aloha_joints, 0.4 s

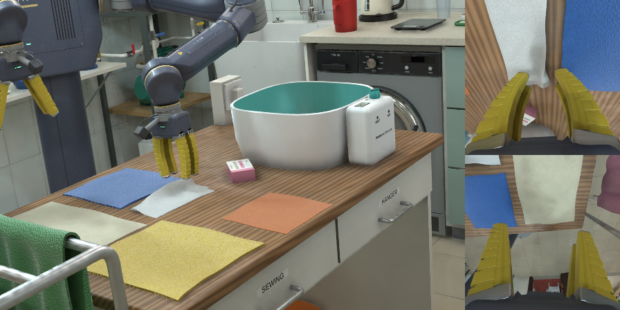R joints 86 32 -81 100 129 -121 87, 592 -140 236, 0 0 -100, 37 -93 0, 110. L joints 81 37 -104 101 100 -87 36, 581 203 38, 6 4 -100, -84 -54 -7, 47. Camera 2342 -215 634, -91 29 -30, 33 94 -10
[1.411, 0.645, -1.818, 1.756, 1.742, -1.512, 0.626, 0.43, 1.496, 0.553, -1.406, 1.745, 2.250, -2.107, 1.526, 1.00]

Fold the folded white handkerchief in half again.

[1.374, 0.637, -1.832, 1.755, 1.650, -1.493, 0.656, 0.36, 1.496, 0.554, -1.407, 1.745, 2.250, -2.107, 1.527, 1.00]
